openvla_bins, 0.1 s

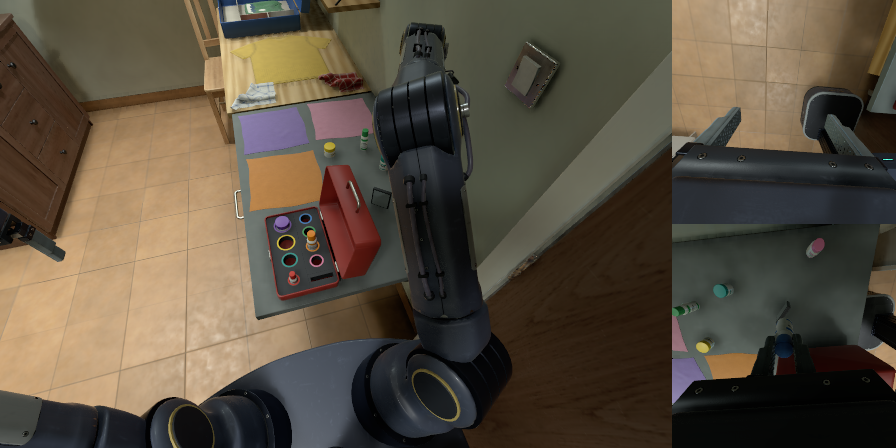R 164 -215 739, 0 57 82, 26 79 -55, 21. L -560 67 513, 0 57 82, 97 -21 15, 110. Base. Head -15 55. Camera 1533, 0 -57 -82

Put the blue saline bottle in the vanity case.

116 125 118 128 128 128 1 128 128 128 128 128 128 255 128 128 128 128 128
